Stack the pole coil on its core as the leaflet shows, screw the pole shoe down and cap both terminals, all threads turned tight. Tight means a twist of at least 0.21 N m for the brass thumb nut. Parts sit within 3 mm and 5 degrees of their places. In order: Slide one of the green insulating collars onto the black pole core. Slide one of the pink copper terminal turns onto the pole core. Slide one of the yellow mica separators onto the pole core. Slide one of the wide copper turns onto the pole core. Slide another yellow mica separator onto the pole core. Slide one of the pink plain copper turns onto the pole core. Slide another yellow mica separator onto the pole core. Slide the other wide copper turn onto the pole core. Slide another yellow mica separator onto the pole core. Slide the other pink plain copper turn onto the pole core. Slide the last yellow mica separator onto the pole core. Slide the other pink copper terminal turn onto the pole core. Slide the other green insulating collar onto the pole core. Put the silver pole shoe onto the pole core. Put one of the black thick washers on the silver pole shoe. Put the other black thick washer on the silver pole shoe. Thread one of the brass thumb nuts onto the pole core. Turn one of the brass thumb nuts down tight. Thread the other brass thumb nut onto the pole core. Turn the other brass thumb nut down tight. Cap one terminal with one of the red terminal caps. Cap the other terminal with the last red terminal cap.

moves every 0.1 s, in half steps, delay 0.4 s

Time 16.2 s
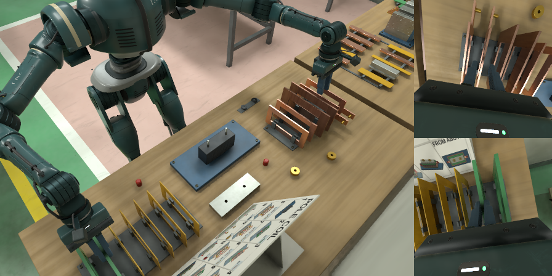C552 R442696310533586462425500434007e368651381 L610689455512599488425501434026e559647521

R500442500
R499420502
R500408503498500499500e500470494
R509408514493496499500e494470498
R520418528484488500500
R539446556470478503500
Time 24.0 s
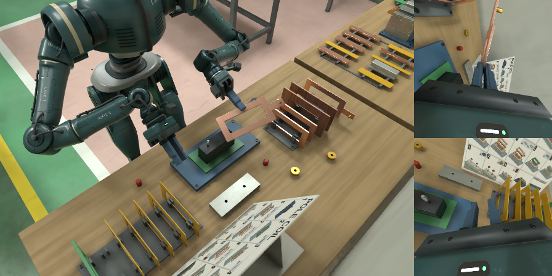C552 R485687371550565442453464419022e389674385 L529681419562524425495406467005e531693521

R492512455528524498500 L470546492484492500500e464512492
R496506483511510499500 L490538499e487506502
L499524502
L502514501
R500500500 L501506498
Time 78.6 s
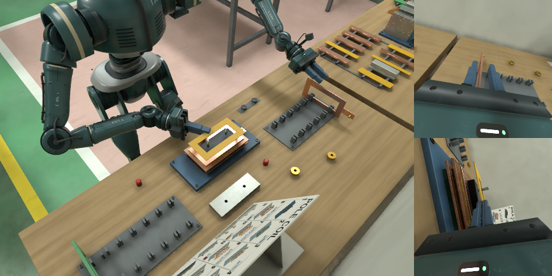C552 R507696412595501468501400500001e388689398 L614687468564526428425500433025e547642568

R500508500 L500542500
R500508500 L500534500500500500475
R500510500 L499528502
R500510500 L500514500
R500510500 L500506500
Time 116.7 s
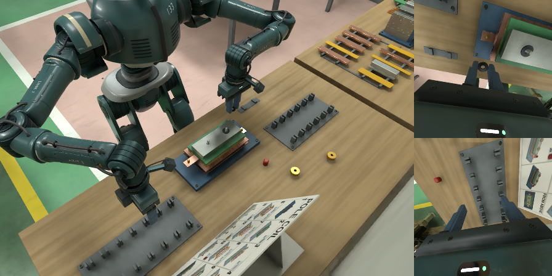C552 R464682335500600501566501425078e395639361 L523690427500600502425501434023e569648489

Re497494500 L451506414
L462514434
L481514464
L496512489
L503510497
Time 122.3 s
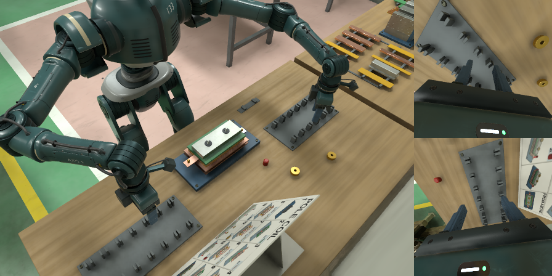C552 R464682335500600501566501425078e394638361 L605704438499600501477501403046e572647505

B500500491
B499499475
B499499458
B500499445
B500499438
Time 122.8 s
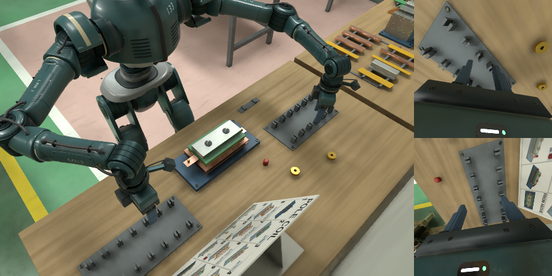C552 R461682335500600501564501423078e393638362 L605704435500600501475501403046e572647504

B500498435
B499498438
B499499445
B500499458
B500499475
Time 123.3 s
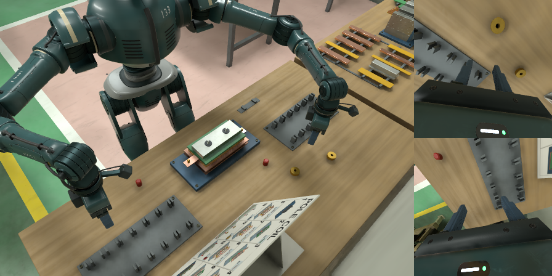C552 R431682334500600501548501412078e369638375 L591704405500600501457501410046e573647477

B500500491
hold
hold
hold
hold
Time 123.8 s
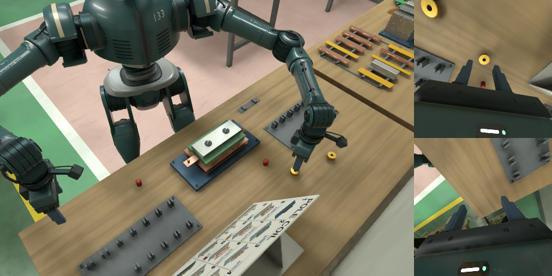C552 R410682337500600501536501407078e354638386 L578704386501600501445502417046e570647460

hold
hold
L497518497
L491538494500502500500
L493546495
L497542497
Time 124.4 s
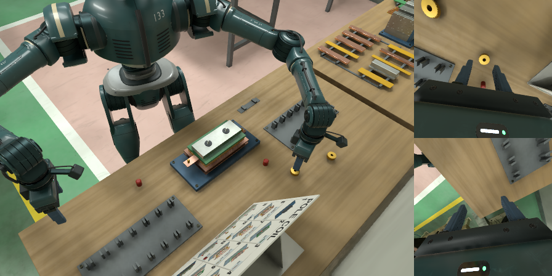C552 R411682337500600501536501407078e354638386 L579704386500600501445501416046e571647460

L500536500
L501530503500500500477
L500520500
L500512500
hold
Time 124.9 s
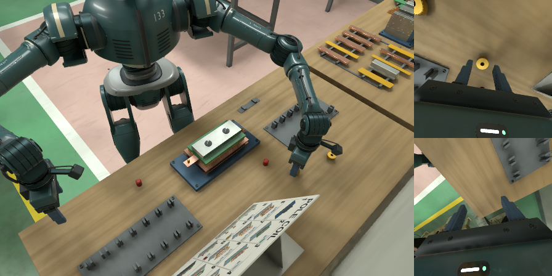C552 R411682337500600501536501407078e354638386 L578714385500600501444501417046e569651459

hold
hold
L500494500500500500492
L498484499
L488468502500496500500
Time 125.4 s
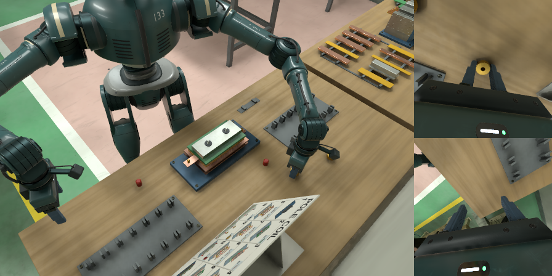C552 R411682337500600501536501407078e354638386 L578717385500600501444501417029e569652459

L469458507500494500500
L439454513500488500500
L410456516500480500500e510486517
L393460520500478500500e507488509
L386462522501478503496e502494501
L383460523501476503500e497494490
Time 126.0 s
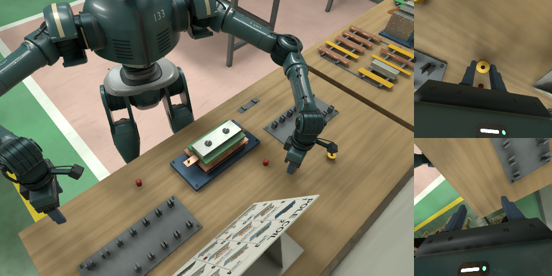C552 R411682337500600501536501407078e354638386 L571709387501600501449501414030e570650462

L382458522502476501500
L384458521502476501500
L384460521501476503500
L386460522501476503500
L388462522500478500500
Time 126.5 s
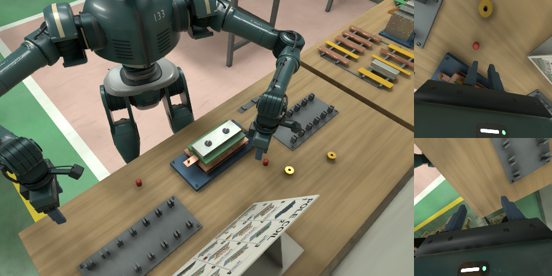C552 R411682337500600501536501407078e354638386 L537696393501600501470501404024e571648461

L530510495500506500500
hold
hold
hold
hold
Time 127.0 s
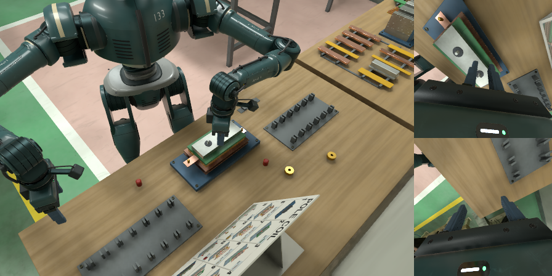C552 R410682337500600501536501407078e354638386 L525692395501600501480501402024e567648454

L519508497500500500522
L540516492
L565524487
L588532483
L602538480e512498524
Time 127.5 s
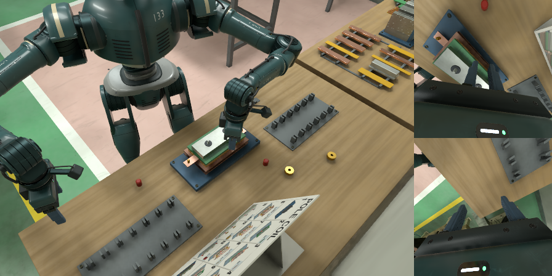C552 R411682337500600501536501407078e354638386 L526692395500600501479501402027e568648456

L605540479
L606538477
L605540479
L598540481
L586538484
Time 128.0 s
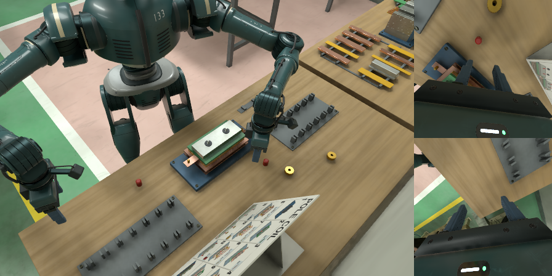C552 R411681337500600501536501407078e354638386 L550701390500600501479501402046e571649462

L551524490
hold
L499500497
hold
L500502500
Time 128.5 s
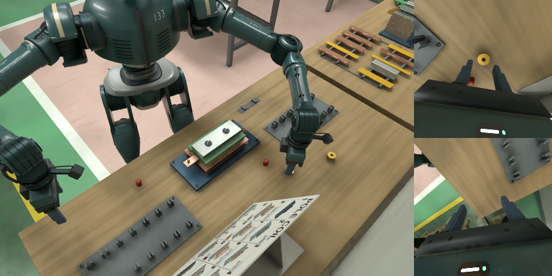C552 R411682337500600501536501407078e354638386 L573711386499600501479501402046e570651461

L500512500
L500524500
L498526499
L500522500500500500478
L500514500
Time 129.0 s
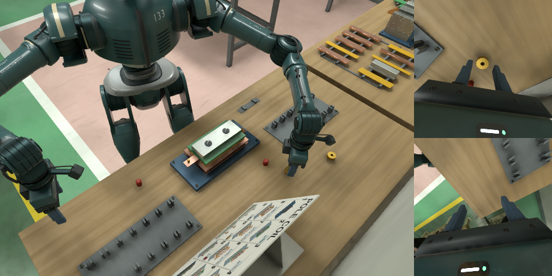C552 R411682337500600501536501407078e354638386 L573712386500600501479501402046e570652461

L500508500
hold
hold
hold
L500502500500500500492
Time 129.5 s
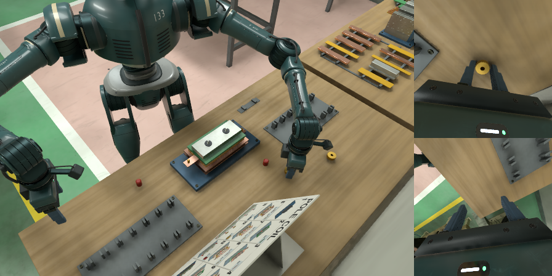C552 R411682337500600501536501407078e354638386 L573717386500600501479501402029e569654460

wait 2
L500492500
L497480501
L481462503
L458452507500498500500e510480508
L422450512500494500500e510480513
L393452520500492500500
L378452525502494501500
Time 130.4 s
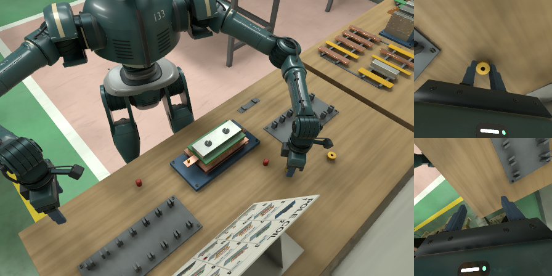C552 R411682337500600501536501407078e354638386 L570711386500600501479501402029e570652461

L375450524501494503500
L375450524501492503500
L374452526500492500500e484490464
L374452526500492500500
L376454524502492501500
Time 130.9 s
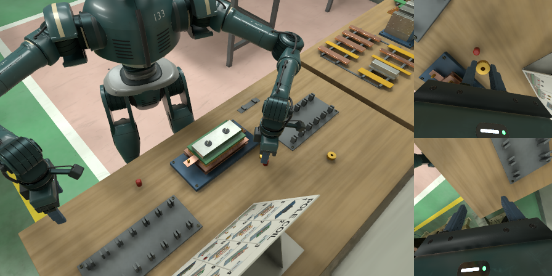C552 R411682337500600501536501407078e354638386 L544699391500600501484501401029e571649461

L393468520501494503500
L417484515499496502500e473490459
L454500508e487484478
L485508500e497486492
L498508499e502494501
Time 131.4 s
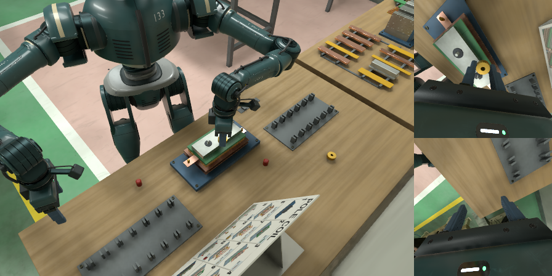C552 R411682337500600501536501407078e354638386 L512688398500600501491501400029e564648449

L503506499
hold
hold
hold
hold
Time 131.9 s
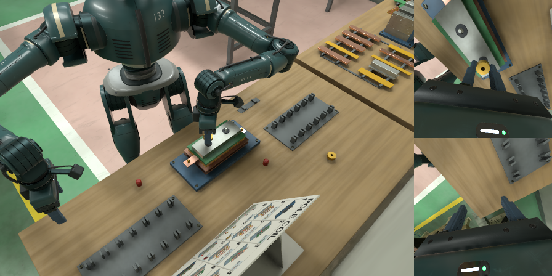C552 R411682337500600501536501407078e354638386 L506689399500600500492500400029e563645447

hold
L498502499
L498506499
L500510500
L500512500
L500512500
hold
L501502498
L501500498500500500500
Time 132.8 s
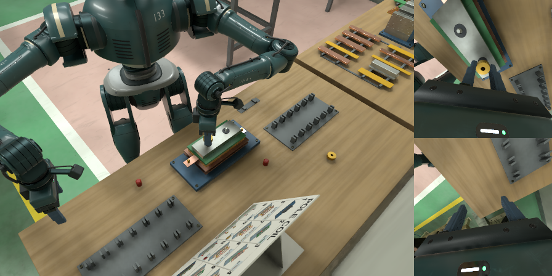C552 R411682337500600501536501407078e354638386 L506690399500600501492500400029e562646447

hold
L501500498500504500500
L501500498500540500500
L501502498500586500500
L501502498500612500500
L501502498500618500500
